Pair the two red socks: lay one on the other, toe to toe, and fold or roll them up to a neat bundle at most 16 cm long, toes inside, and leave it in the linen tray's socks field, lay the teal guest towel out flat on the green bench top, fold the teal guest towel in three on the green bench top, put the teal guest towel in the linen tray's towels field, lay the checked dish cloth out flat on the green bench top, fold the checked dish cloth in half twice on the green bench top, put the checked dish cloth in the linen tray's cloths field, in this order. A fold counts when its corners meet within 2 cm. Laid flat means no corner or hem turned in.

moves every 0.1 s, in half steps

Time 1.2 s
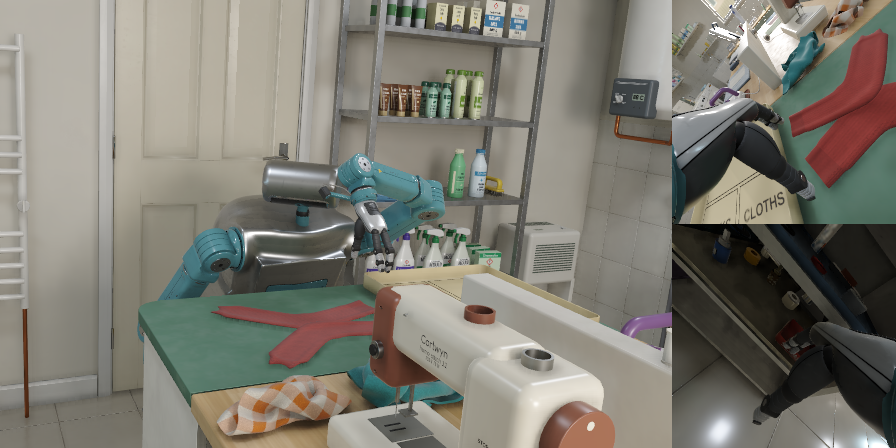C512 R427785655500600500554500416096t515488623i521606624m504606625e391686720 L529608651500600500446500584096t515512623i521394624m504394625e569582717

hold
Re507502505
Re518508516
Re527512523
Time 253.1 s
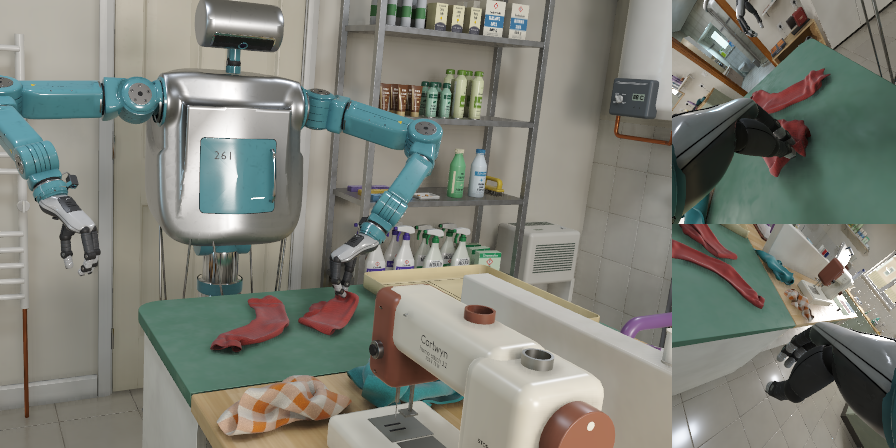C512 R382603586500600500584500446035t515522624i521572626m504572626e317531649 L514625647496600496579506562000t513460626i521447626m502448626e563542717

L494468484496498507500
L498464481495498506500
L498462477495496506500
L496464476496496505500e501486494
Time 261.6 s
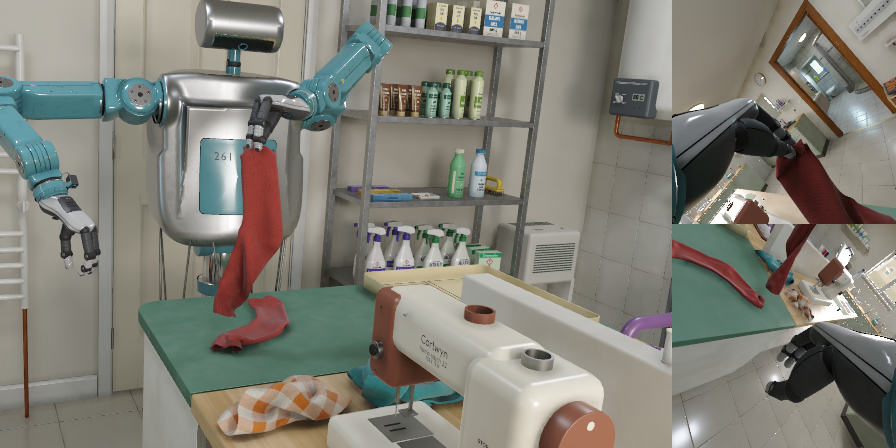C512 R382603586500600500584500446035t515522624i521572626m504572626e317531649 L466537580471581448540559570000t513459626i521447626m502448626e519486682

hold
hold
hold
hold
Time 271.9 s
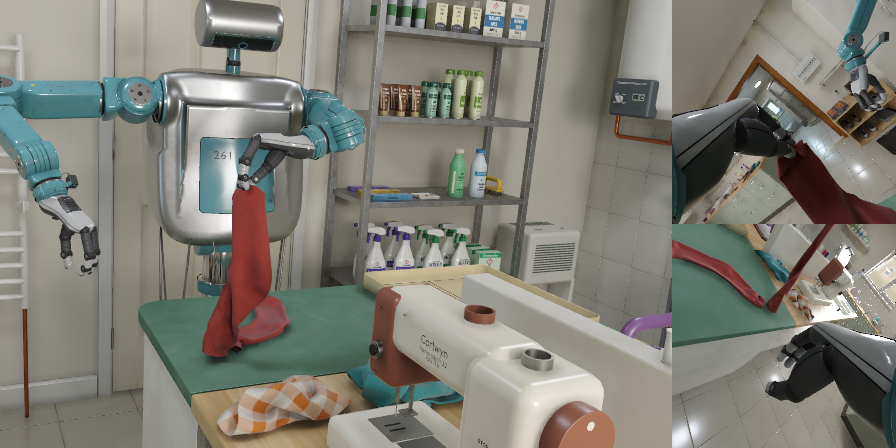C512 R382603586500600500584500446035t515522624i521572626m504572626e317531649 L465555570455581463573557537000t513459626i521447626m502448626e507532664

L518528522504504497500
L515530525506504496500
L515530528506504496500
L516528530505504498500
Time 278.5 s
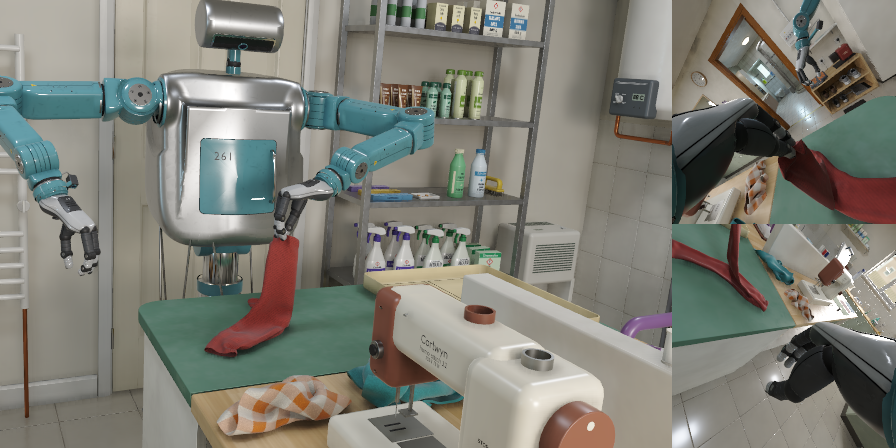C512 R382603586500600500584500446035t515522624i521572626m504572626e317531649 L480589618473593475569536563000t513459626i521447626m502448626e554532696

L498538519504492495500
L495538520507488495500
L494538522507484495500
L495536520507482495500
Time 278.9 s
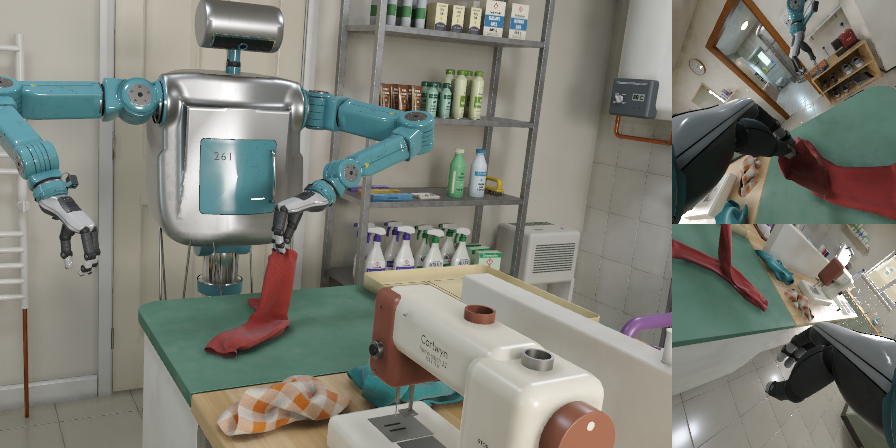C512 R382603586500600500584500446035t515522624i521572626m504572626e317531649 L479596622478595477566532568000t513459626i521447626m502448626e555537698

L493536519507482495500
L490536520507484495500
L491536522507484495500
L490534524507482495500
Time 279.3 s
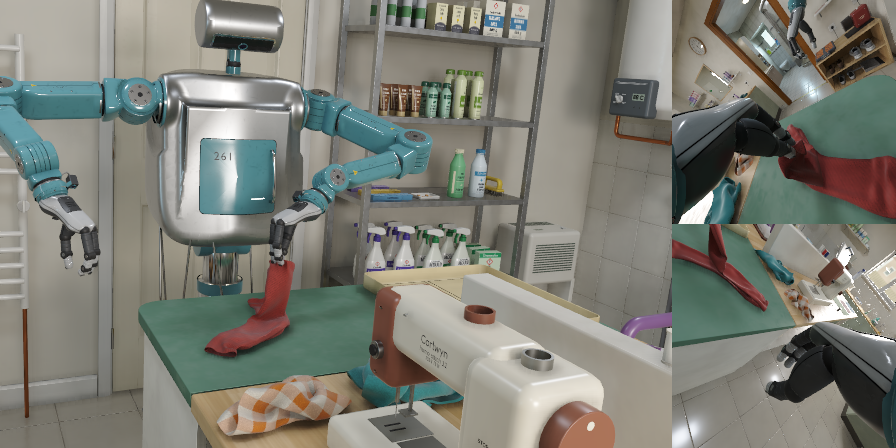C512 R382603586500600500584500446035t515522624i521572626m504572626e317531649 L477605627485597480556525579000t513459626i521447626m502448626e554549701

L490530526507482495500
L489528523507484495500
L488526521507484495500
L488526521507484495500
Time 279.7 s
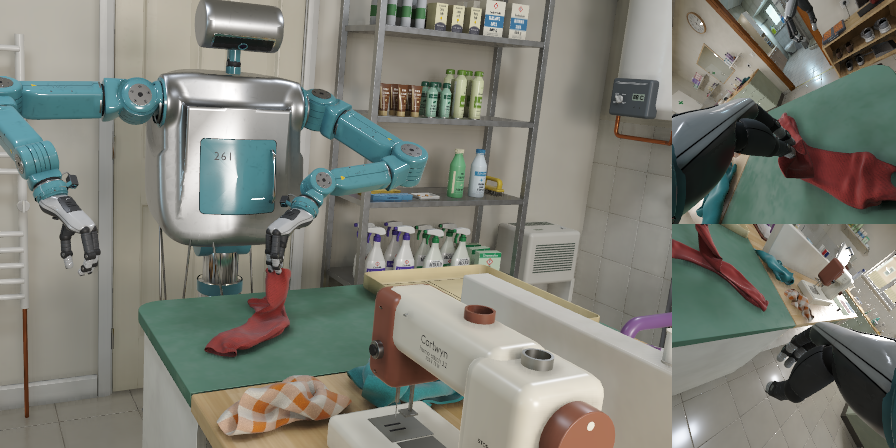C512 R382603586500600500584500446035t515522624i521572626m504572626e317531649 L475611633491598484547518587000t513459626i521447626m502448626e551557702

L489526523506486496500e487522498
L489526523506488496500
L487526522506488496500
L486526520505486498500
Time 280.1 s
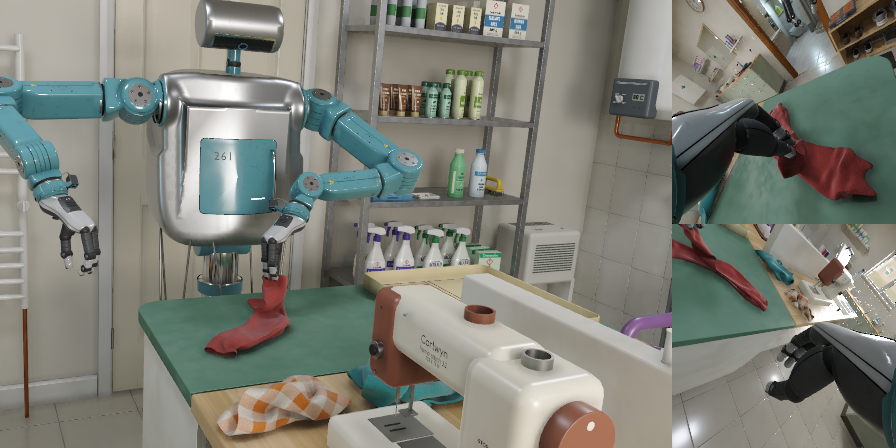C512 R382603586500600500584500446035t515522624i521572626m504572626e317531649 L473617638496599488538513592000t513459626i521447626m502448627e548562701

L486526520505486498500
L488524521508488497500
L488524521508488497500
L485524522505486498500
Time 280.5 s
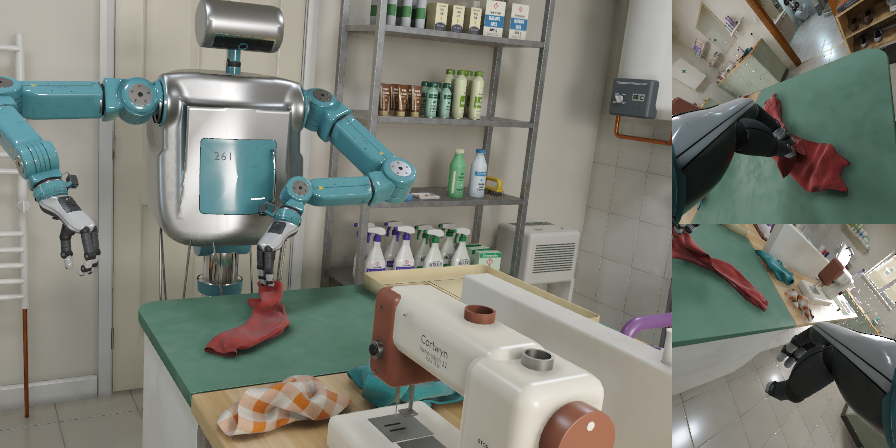C512 R382603586500600500584500446035t515522624i521572626m504572626e317531649 L470622642498600493529508595000t513459626i521447626m502448627e545568701

L485522522505488498500
L490514515
L497504505501498498500
L500500500500498500500
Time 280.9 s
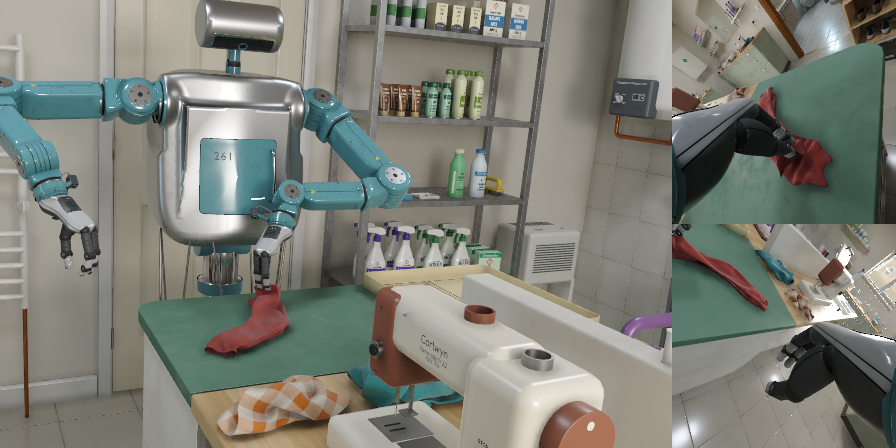C512 R382603586500600500584500446035t515522624i521572626m504572626e317531649 L469625646500600495524505597000t513459626i521447626m502448627e542571702

hold
hold
L500510504503496499500
L499518511507492499500
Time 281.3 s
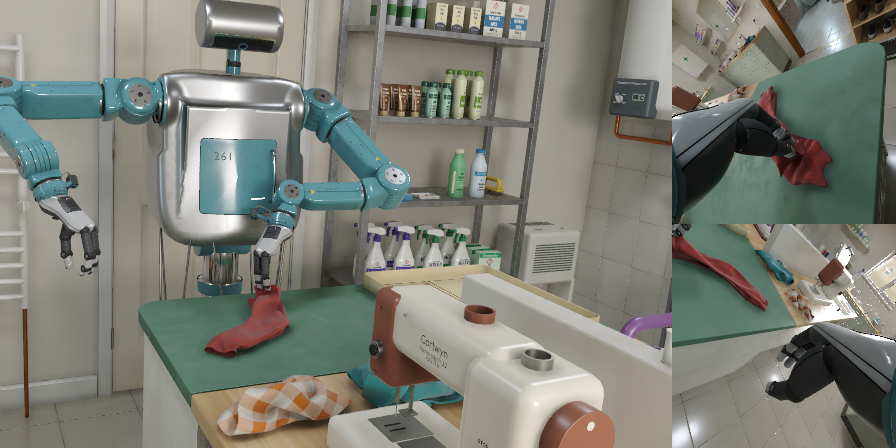C512 R382603586500600500584500446035t515522624i521572626m504572626e317531649 L469626646500600496522504597000t513459626i521447626m502448627e541572702

L497520510507490499500
L499520506506490501500
L500516504504492500500
L503514504
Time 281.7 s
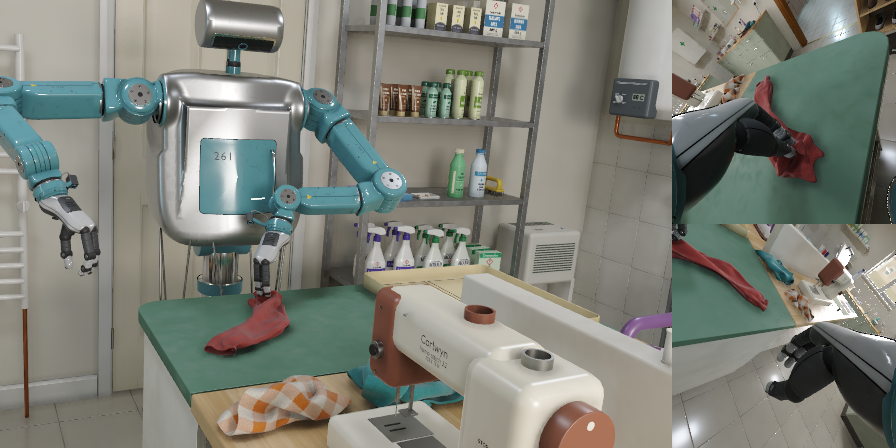C512 R382603586500600500584500446035t515522624i521572626m504572626e317531649 L468630648500600500516500599000t513459626i521447626m502448627e539575702

L501514503500496500500
L499512502500496500500e496502500
L497506501500496500500
hold
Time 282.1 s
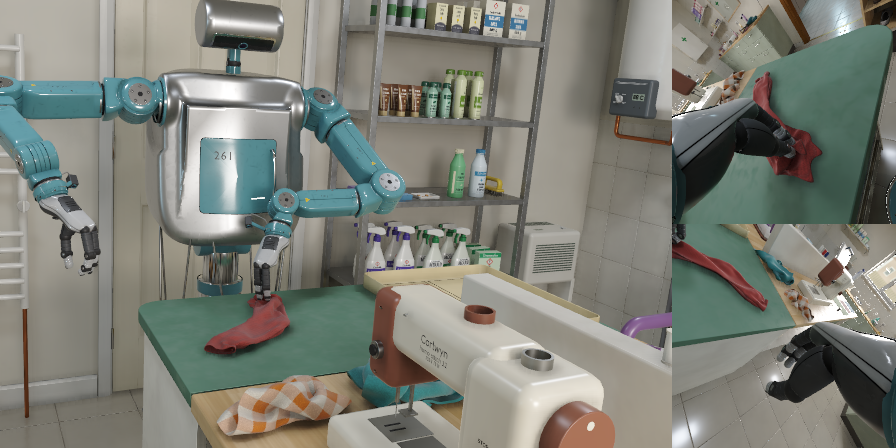C512 R382603586500600500584500446035t515522624i521572626m504572626e317531649 L468632648500600500513500599000t513459626i521447626m502448627e539575703

hold
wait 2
Lt505472488i499515493m503507495
Lt503499498i500496498m502492498
Lt502517500i500482500m501483499
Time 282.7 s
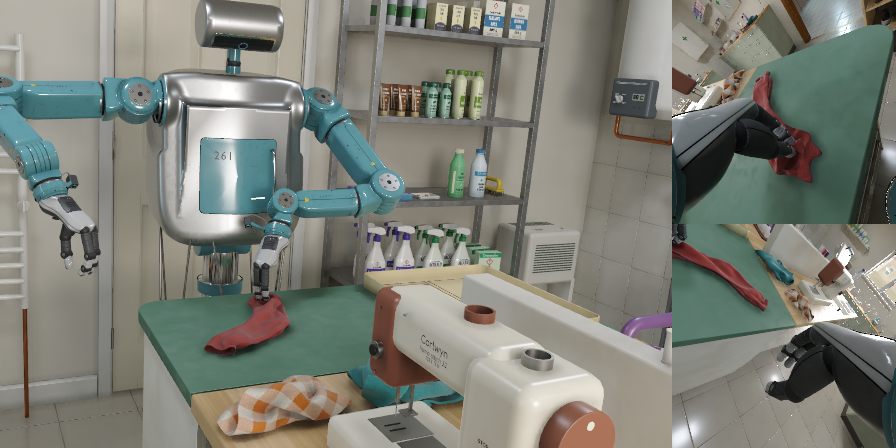C512 R382603586500600500584500446035t515522624i521572626m504572626e317531649 L468632648500600500513500599000t513458625i521445625m504444626e538576703

Lt502522499i500482500m501479500
Lt501524499i500481500m501484500
Lt500512499i500492500m501493500
Lt500503499
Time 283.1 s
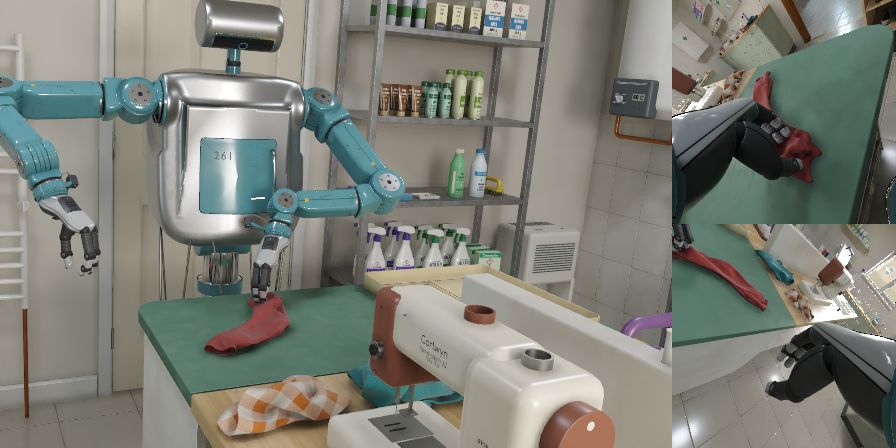C512 R382603586500600500584500446035t515522624i521572626m504572626e317531649 L468632648500600500513500599040t515481624i521425626m504426626e538576703

Lt500499500i500501500
hold
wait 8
L502490501497492501500
L503480504496484500500
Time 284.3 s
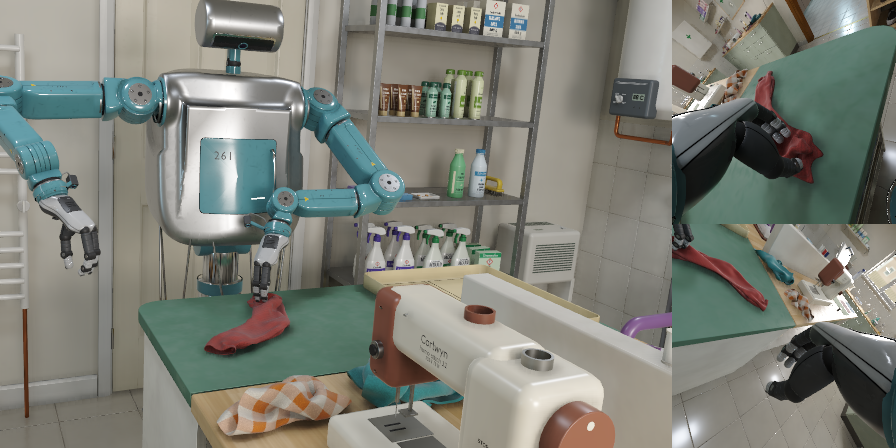C512 R382603586500600500584500446035t515522624i521572626m504572626e317531649 L469631648500600499509501600039t515480624i521426626m504426626e538576703

L502476505494480499500
L503476504494480499500
L503476504494480499500
L503474504494478499500
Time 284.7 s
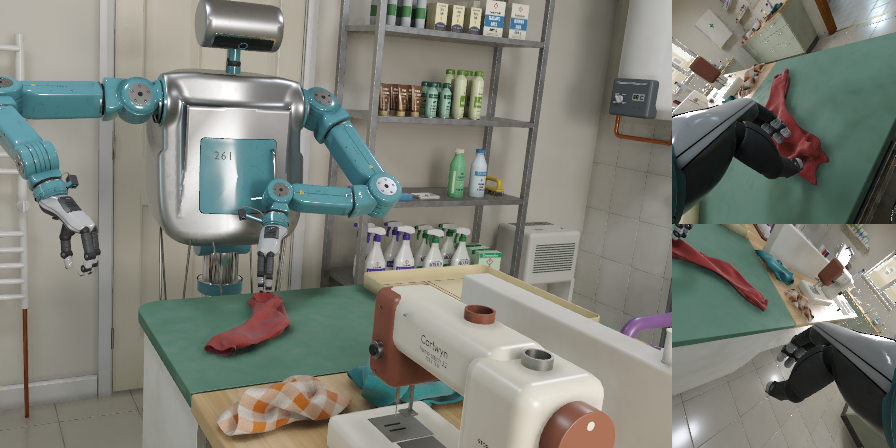C512 R382603586500600500584500446035t515522624i521572626m504572626e317531649 L469625649500600494493506600039t515480624i521426626m504426626e536578704

L501476503494478499500
L502478501496480500500
L500486500498488499500
L500496500e497498492
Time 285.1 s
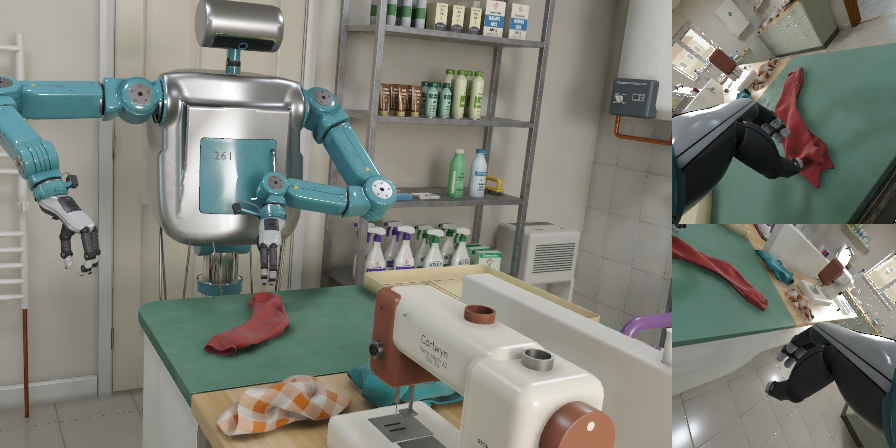C512 R382603586500600500584500446035t515522624i521572626m504572626e317531649 L469622649501600492482508598039t515480624i521426626m504426626e534580703

hold
hold
L501510498502498501500
L500522496504496500500
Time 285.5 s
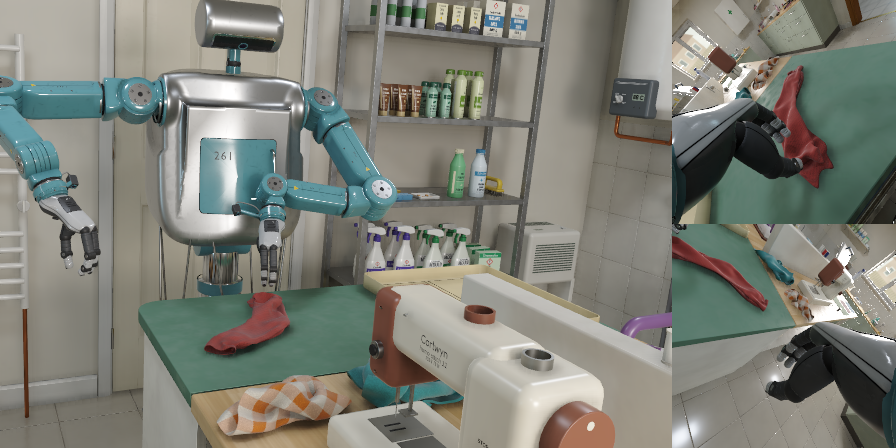C512 R382603586500600500584500446035t515522624i521572626m504572626e317531649 L470623649501600493481507598039t515480624i521426626m504426626e533580703

L499526497504494500500
L499524497504494502500
L501524498505494503500
L501526498506494501500
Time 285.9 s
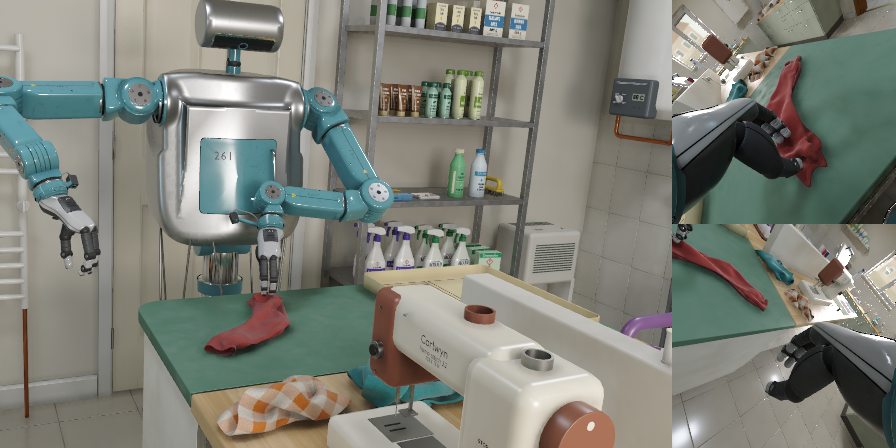C512 R382603586500600500584500446035t515522624i521572626m504572626e317531649 L470629648501600497476503597039t515480624i521426626m504426626e531582703

L501526498506494501500
L500524500
L500514500502498501500
L500504500502498501500
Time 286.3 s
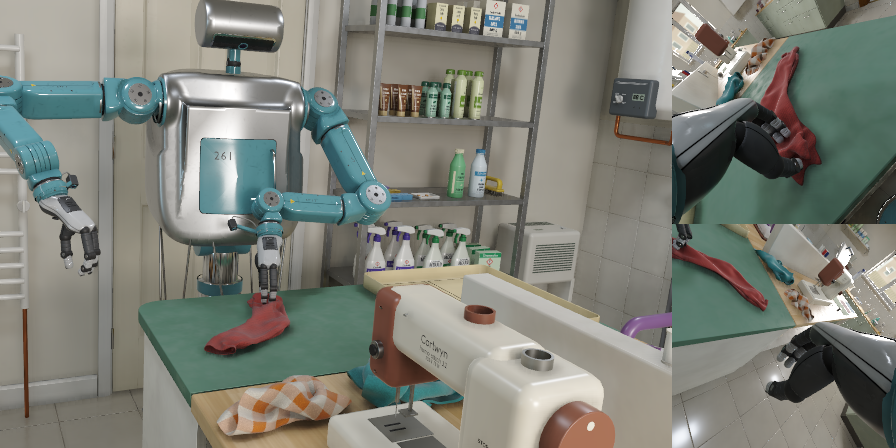C512 R382603586500600500584500446035t515522624i521572626m504572626e317531649 L469633648500600500474501596039t515480624i521426626m504426626e530584704

L500500500
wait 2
L500502500
L500506500
L500508500
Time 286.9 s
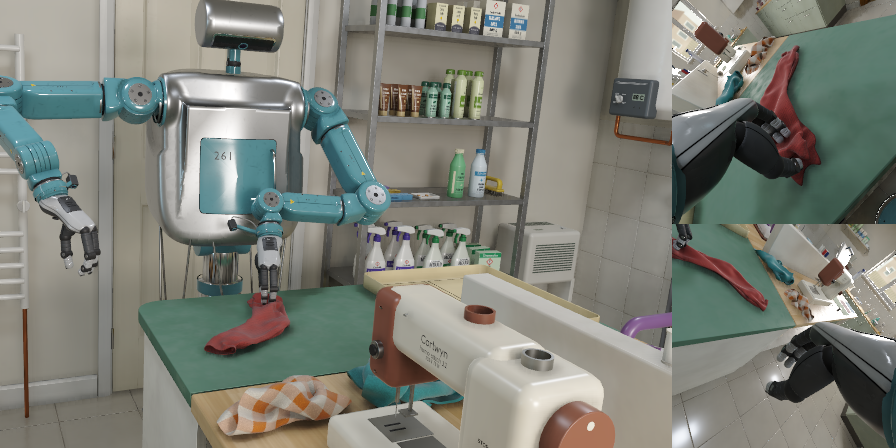C512 R382603586500600500584500446035t515522624i521572626m504572626e317531649 L469633648500600500473500596039t515480624i521426626m504426626e530584704

L500506500
L500506500
L500508500
L500508500
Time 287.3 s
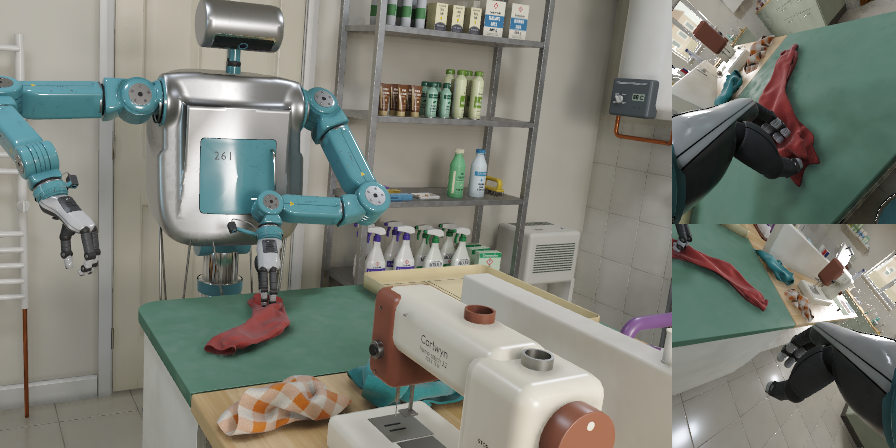C512 R382603586500600500584500446035t515522624i521572626m504572626e317531649 L469634648500600500473500596038t515480624i521427625m504427625e529584704

hold
L499506502
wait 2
Lt500495500i500505500m500505500
hold
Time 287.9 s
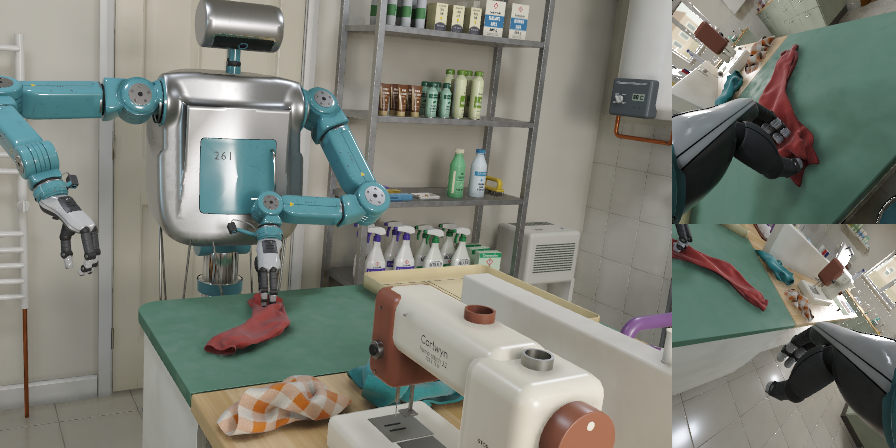C512 R382603586500600500584500446035t515522624i521572626m504572626e317531649 L469635648500600499473501596037t515479624i521428625m504428625e529584704

Lt500495500i500505500
Lt500496500i500505500m500505500
L501506503t500496500i500505500
Lt500496500i500505500m500504500
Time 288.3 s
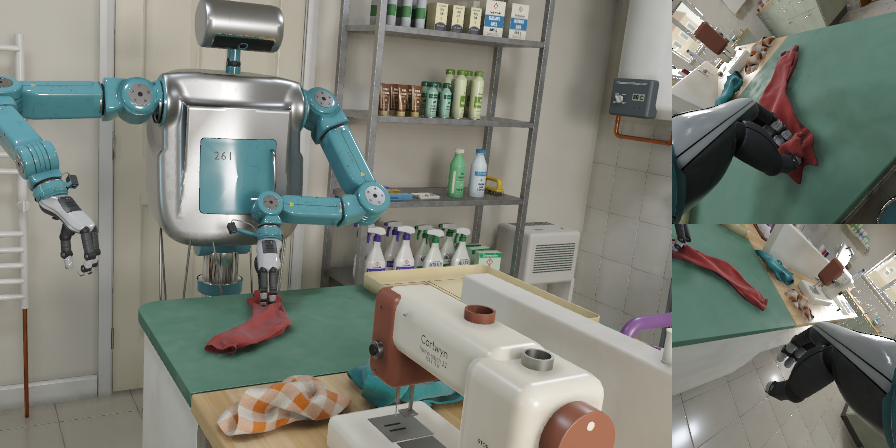C512 R382603586500600500584500446035t515522624i521572626m504572626e317531649 L469635648500600499473501596025t515474624i521433625m504434625e529584704

L501508503t500496500i500505500m500504500
Lt500495500i500505500m500504500
L500506504i500506500m500504501
Lt500495500i500506500m500504501
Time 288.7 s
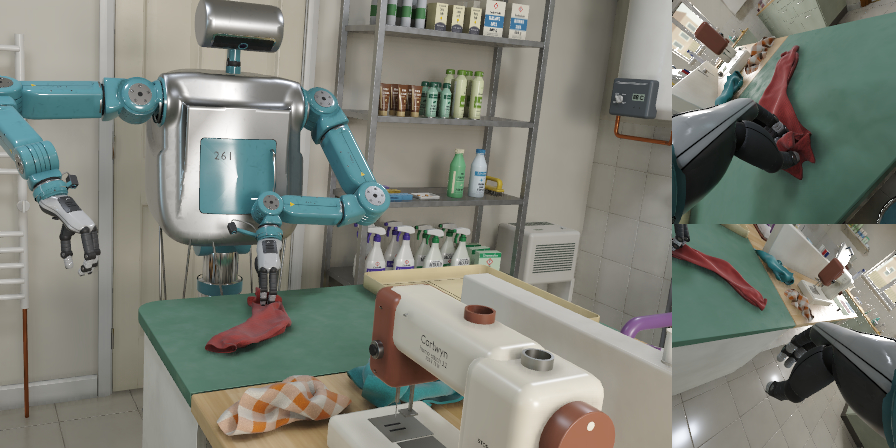C512 R382603586500600500584500446035t515522624i521572626m504572626e317531649 L469635648500600499473501596016t516469625i521438626m504438625e529584704

Lt500495500i500506500m500505500
Lt500495500i500506500m500505500
Lt499495500i500507500m500505500
Lt499494500i500507499m500505500
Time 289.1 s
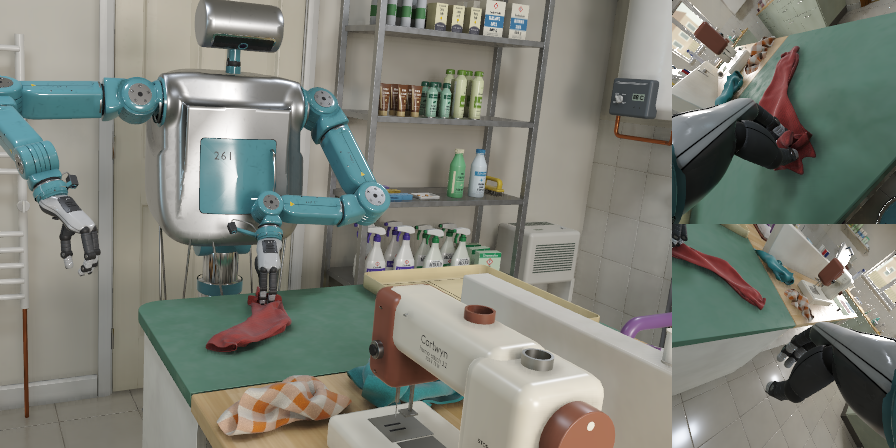C512 R382603586500600500584500446035t515522624i521572626m504572626e317531649 L469634648500600499473501596006t516464625i521444626m504443626e529584704

Lt500494500i500508499m500505500
Lt500492499i500508498m500506499
Lt500496498i500503499m500506499
Lt501483494i499510496m500505497
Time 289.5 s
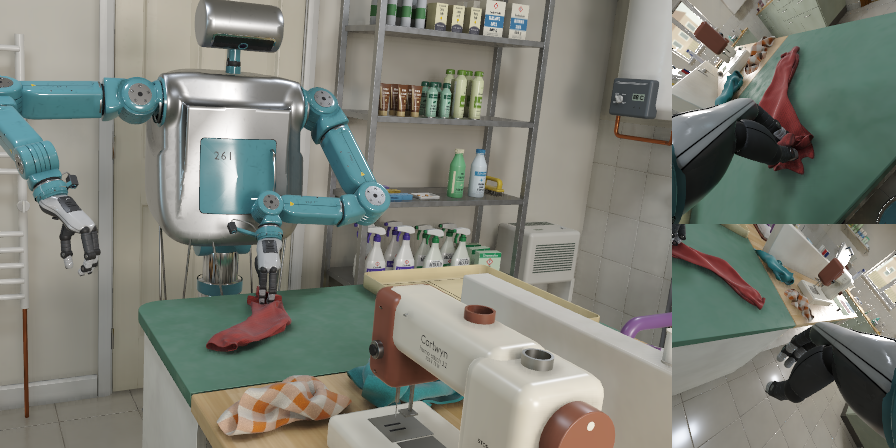C512 R382603586500600500584500446035t515522624i521572626m504572626e317531649 L469634648500600499473501596002t515464626i522448626m504446626e529584704

Lt503470488i498517492m500508495
Lt504460482i497522489m501511494
L501504503m501510495
hold
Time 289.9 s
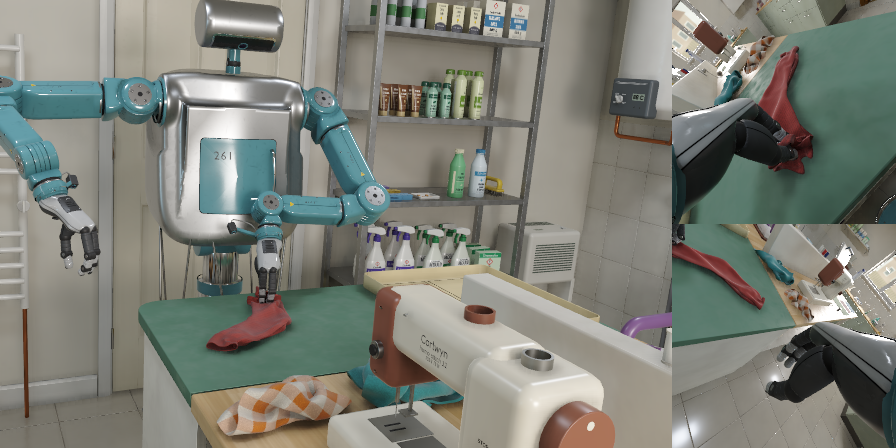C512 R382603586500600500584500446035t515522624i521572626m504572626e317531649 L469635648500600500473500596000t515463626i521449626m505448625e529584704

L500506500
hold
hold
L501496498
L500484496500502500500
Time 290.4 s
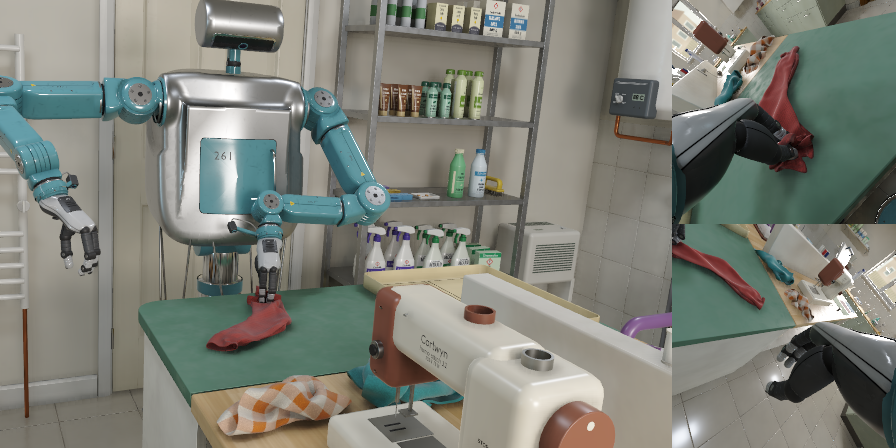C512 R382603586500600500584500446035t515522624i521572626m504572626e317531649 L469634648500600500474500596000t516463626i522448626m505448625e529584704

L503474490500504500500
L504470487
L504470482502504501500
L504470478502508501500
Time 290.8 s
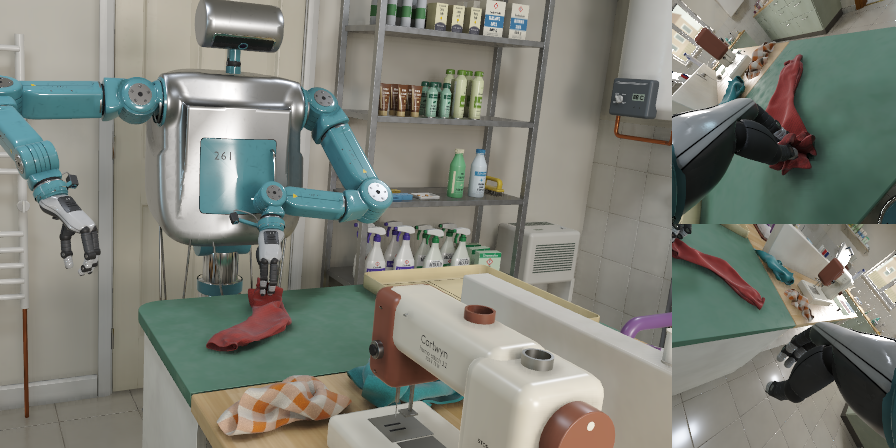C512 R382603586500600500584500446035t515522624i521572626m504572626e317531649 L470628645500600501477499597000t516462626i522448626m505448625e530582702

L505470471500510500500
L506472470500508500500
L503484479500506500500
hold
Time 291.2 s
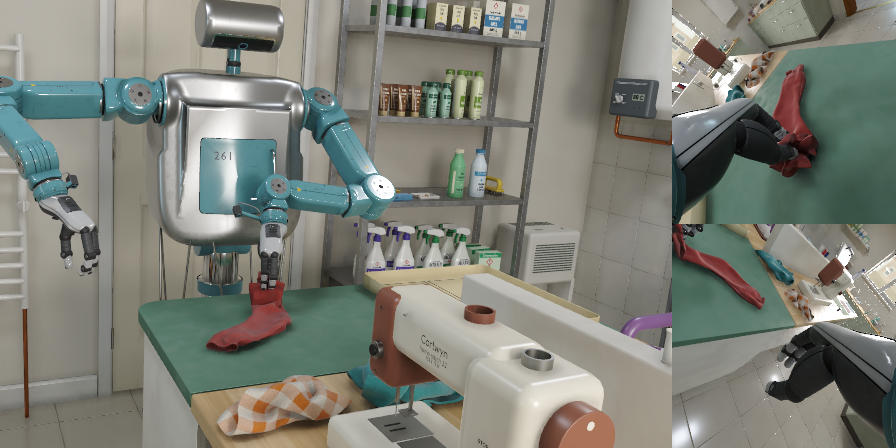C512 R382603586500600500584500446035t515522624i521572626m504572626e317531649 L471623640500600501482499598000t516462626i522448626m505448625e532579699

hold
hold
L503492486502504501500e505486489
L507486472504510500500
L508484466504512500500
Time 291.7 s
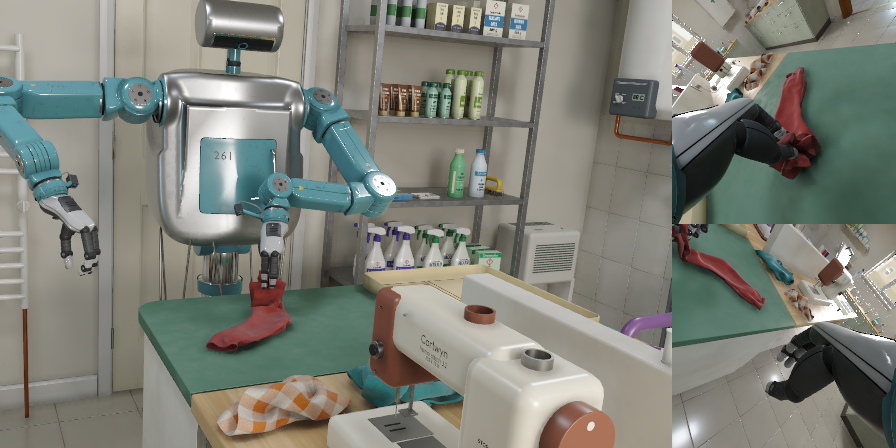C512 R382603586500600500584500446035t515522624i521572626m504572626e317531649 L472621637500600502485498599000t516462626i522448626m505448625e533576697

L506488465506512501500
L506490465506510501500
L503492466504510500500
L501496467504512500500
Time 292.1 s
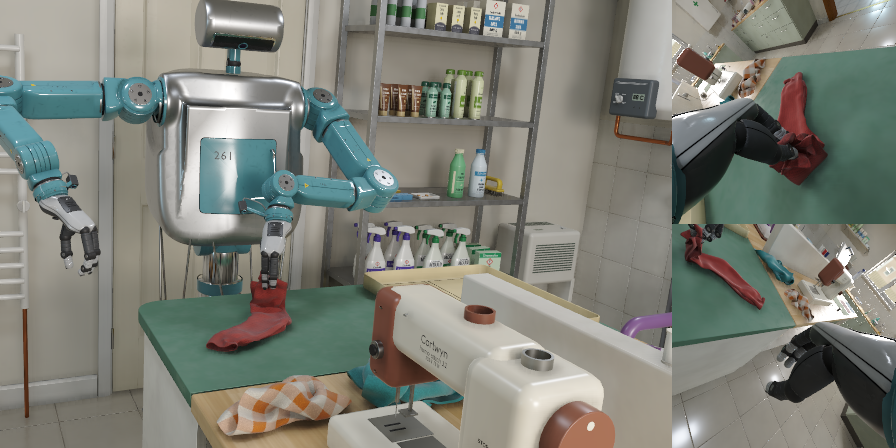C512 R382603586500600500584500446035t515522624i521572626m504572626e317531649 L473619630500600506493494600000t516462626i522448626m505448625e532572692

L501496465506512501500
L501500465506512501500
L503502466506512501500
L502504468506512501500
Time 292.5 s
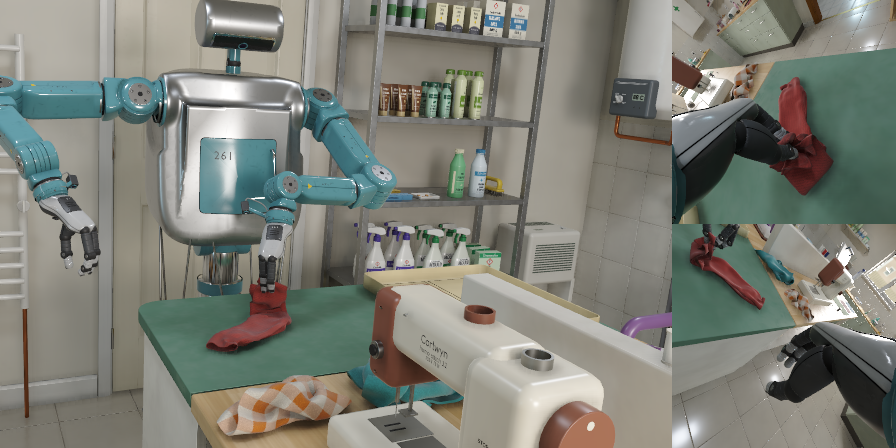C512 R382603586500600500584500446035t515522624i521572626m504572626e317531649 L473619623501599511503489599000t516462626i522448626m505448625e530569688

L501504467507510499500
L499508466507510499500
L496510467507512499500
L500510469507512499500
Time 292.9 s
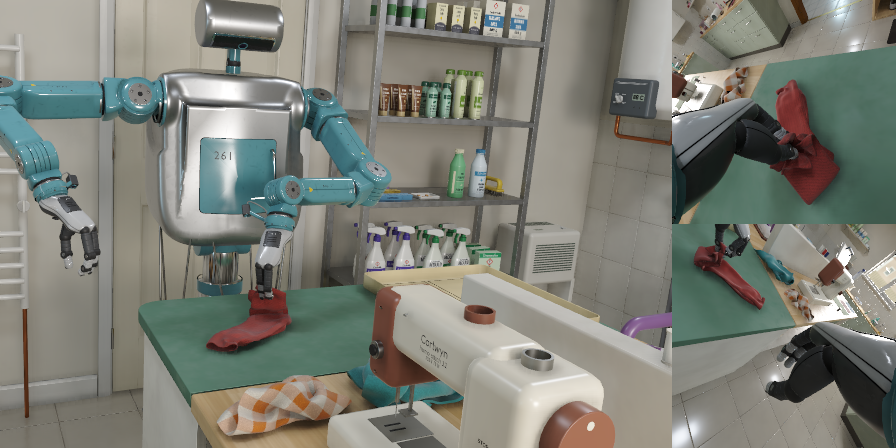C512 R382603586500600500584500446035t515522624i521572626m504572626e317531649 L473621616503599517511483598000t516462626i522448626m505448625e526567683

L501508471509512500500e481482475
L498510472509510500500
L497512474507506499500
L495516478507506499500
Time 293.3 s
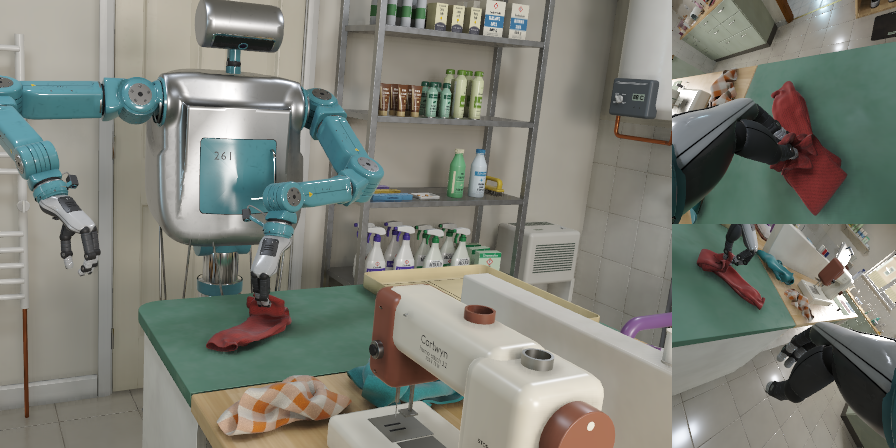C512 R382603586500600500584500446035t515522624i521572626m504572626e317531649 L472623610505597523517476596000t516462626i522448626m505448625e521564678

L494518479507506499500
L495522478508506497500
L497522479508506497500
L497514488
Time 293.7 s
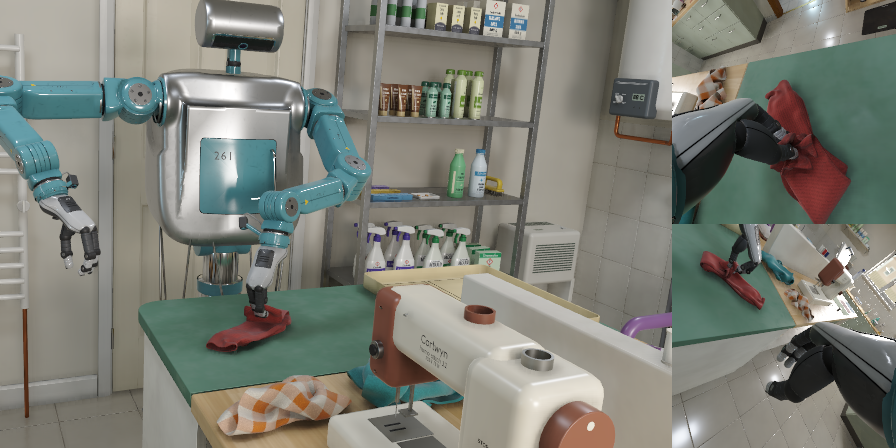C512 R382603586500600500584500446035t515522624i521572626m504572626e317531649 L471628606507595529521470593000t516462626i522448626m505448625e513563674

hold
L500500500500500500500
hold
hold
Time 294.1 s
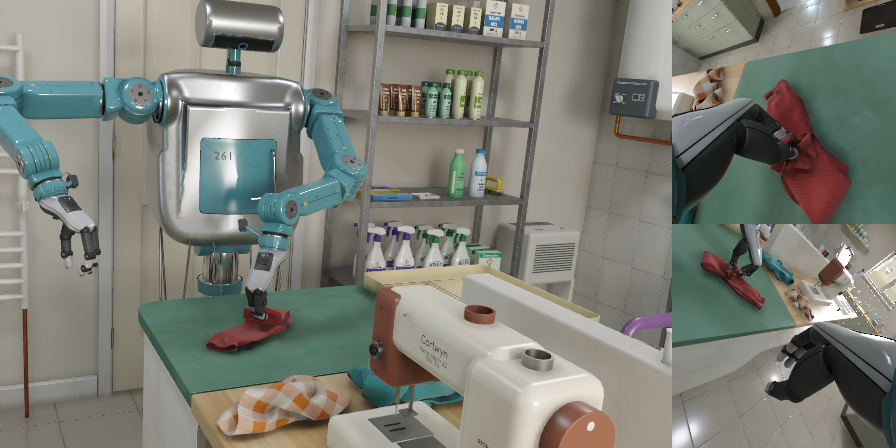C512 R382603586500600500584500446035t515522624i521572626m504572626e317531649 L471628605507595530522469593000t516462626i522448626m505448625e511563674

hold
L501500498t503466484i497521490m500508496
L500500496t501483492i498506496m499498498
L498500495497500501500t499507498i499488500m499485500
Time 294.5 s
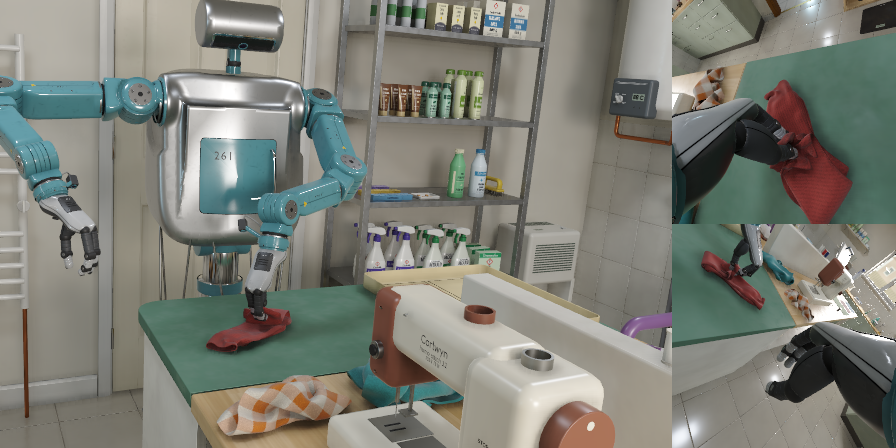C512 R382603586500600500584500446035t515522624i521572626m504572626e317531649 L471628604507595529522470593000t516462625i521447626m505446624e511563674

L498500495t499517499i500482500e502490496
L499500493t500520500i500481500m500483501
L498498490497500501500t500515500i500486499
L496500489t500505500i500495499m500494500e496492494
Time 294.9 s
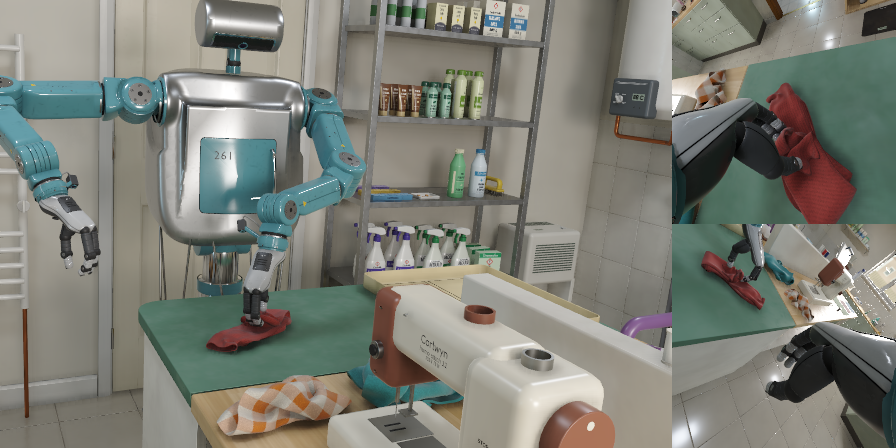C512 R382603586500600500584500446035t515522624i521572626m504572626e317531649 L470628603507596528522471593037t515480624i521427625m504428625e510561673

L496500489497500501500
L497500488493502501500t500499500
L496498485490502502500
L496498480489500504500
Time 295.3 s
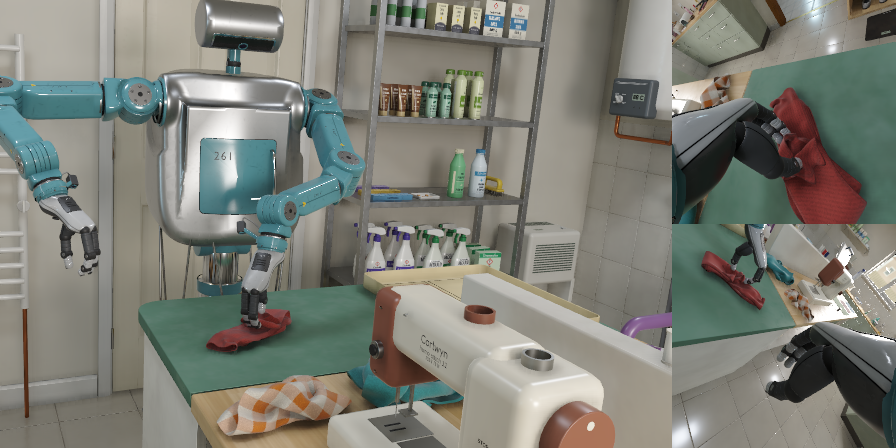C512 R382603586500600500584500446035t515522624i521572626m504572626e317531649 L470628599506597523523476594037t515479624i521427625m504427625e510560672

L494498479488500503500
L496498480488500501500
L496496480490500502500
L497496483489500504500
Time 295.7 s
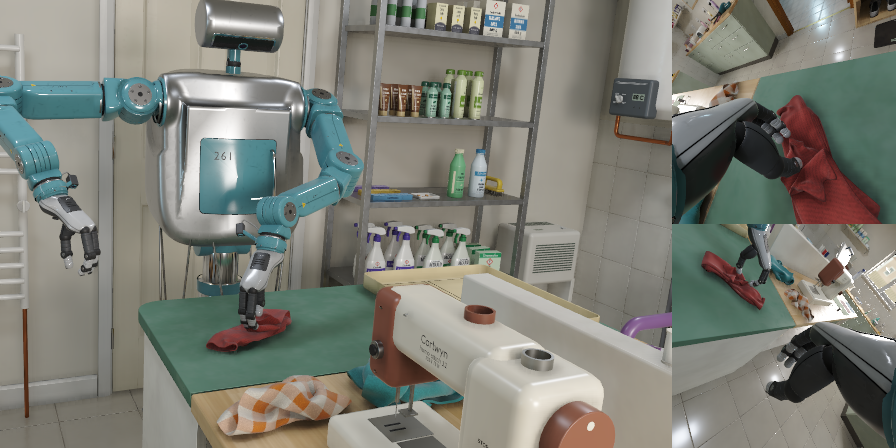C512 R382603586500600500584500446035t515522624i521572626m504572626e317531649 L469627595504599515523485596037t515479624i521427625m504427625e509561672

L497494488488500503500
L500486491488498503500
L501478494490496502500
L500470496490496502500
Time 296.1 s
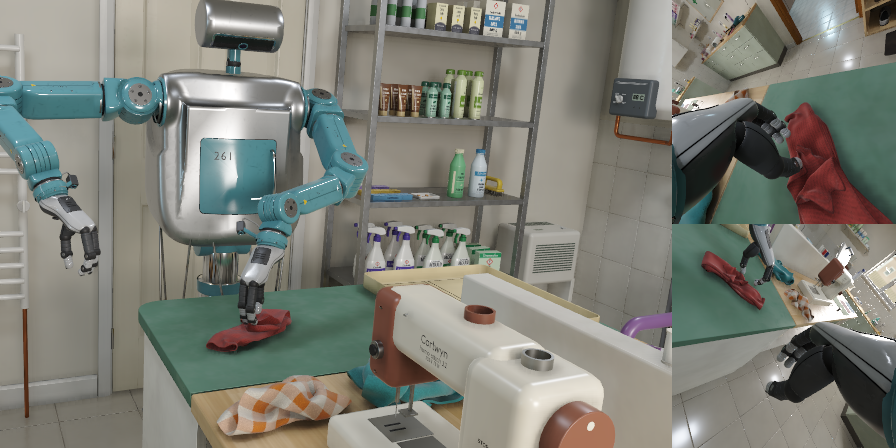C512 R382603586500600500584500446035t515522624i521572626m504572626e317531649 L468624593502600507522493597037t515479624i521427625m504427625e512561673

L499464497490498502500
L501464498492498503500
L500470500493496501500
L500478504493492501500
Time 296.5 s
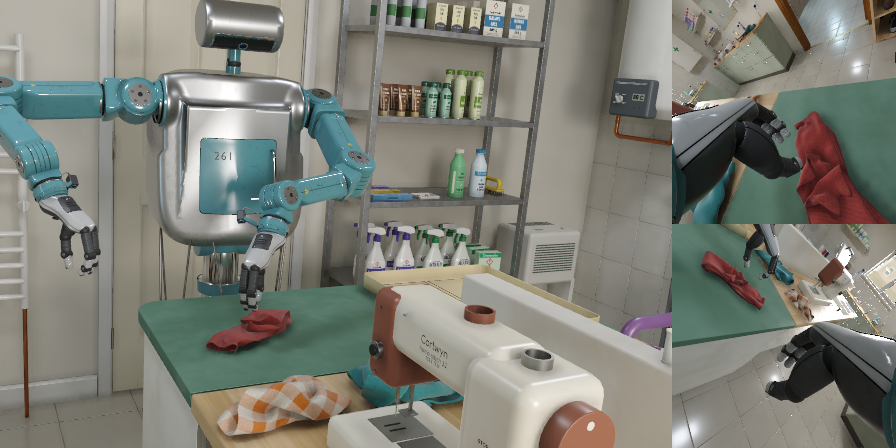C512 R382603586500600500584500446035t515522624i521572626m504572626e317531649 L468617592501600500519500598037t515479624i521427625m504427625e516560674

L499482511496488500500
L503486521497488501500
L507488532497488501500
L509490546498486499500e536504522
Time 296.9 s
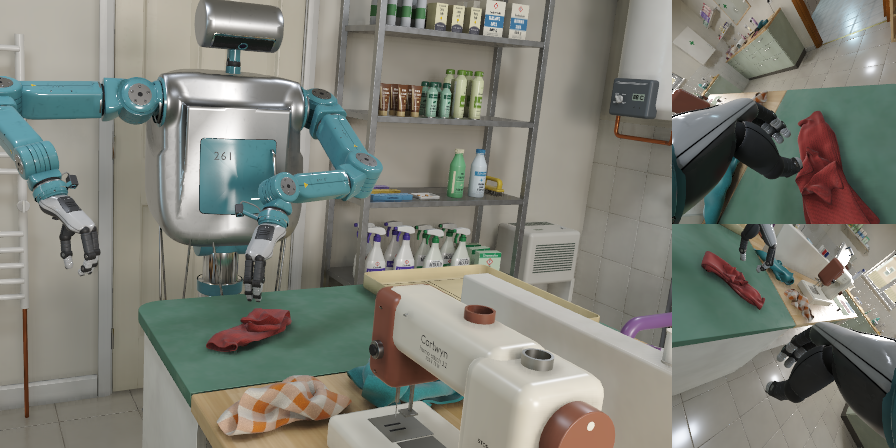C512 R382603586500600500584500446035t515522624i521572626m504572626e317531649 L469614598500600497510503599037t515479624i521427625m504427625e521561677

L510490558498486499500
L511492563498488499500
L513496569500488500500e534526539
L517496575499488502500
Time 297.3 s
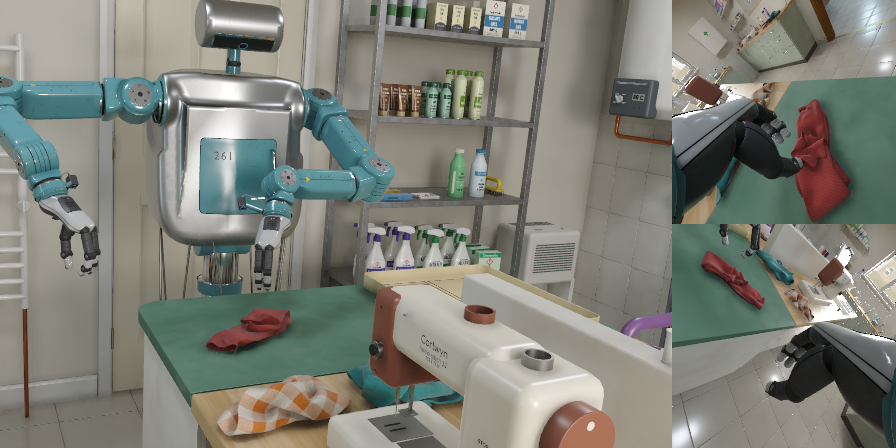C512 R382603586500600500584500446035t515522624i521572626m504572626e317531649 L472612612500600496500504600037t515479624i521427625m504427625e529564683

L518496573497488501500
L513498546
hold
hold
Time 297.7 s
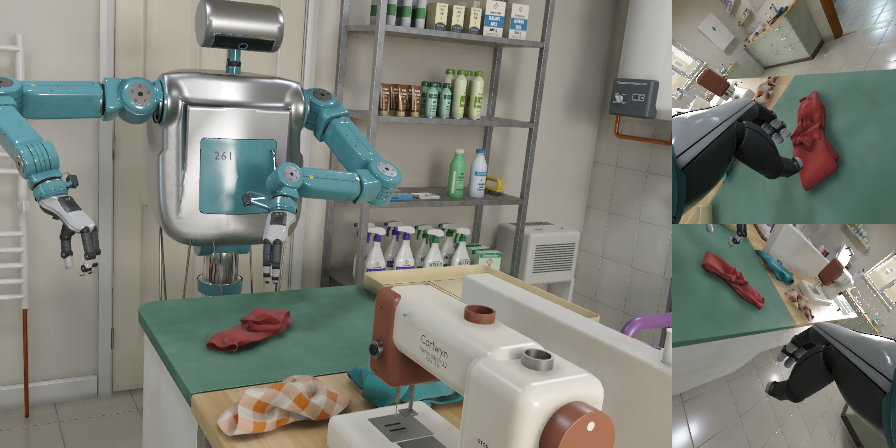C512 R382603586500600500584500446035t515522624i521572626m504572626e317531649 L474611620500600494496506600037t515479624i521427625m504427625e534567689

L500500500
hold
L500502500t500502500i500498500m500498500
L497516501503500499500
